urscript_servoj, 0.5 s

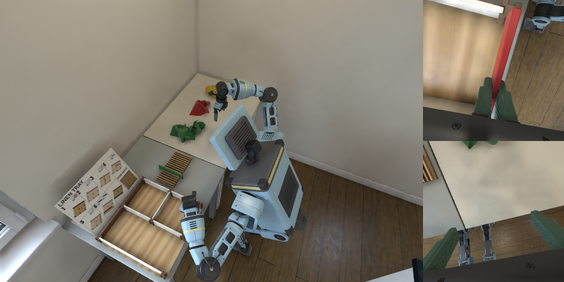R joints 10 144 48 89 138 -97 37, 474 -266 1120, 0 0 -100, 0 -100 0, 110. L joints 120 88 -65 136 -74 101 -38, 337 364 899, 0 -5 -100, -100 -3 0, 7. Torso joints 283. Base. Camera 51 791 2191, 26 -59 -77, -89 -45 4
servoj([0.1794, 2.5125, 0.8352, 1.5588, 2.4046, -1.6992, 0.6402]) # right
rq_move(0) # right
servoj([2.0899, 1.5358, -1.1400, 2.3766, -1.2840, 1.7692, -0.6578]) # left
rq_move(238) # left
set_torso([0.283])
set_base([0.000, 0.000, 0.0000])

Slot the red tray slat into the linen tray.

servoj([2.0763, 1.5408, -1.1482, 2.3819, -1.2993, 1.7534, -0.6618]) # left
rq_move(255) # left
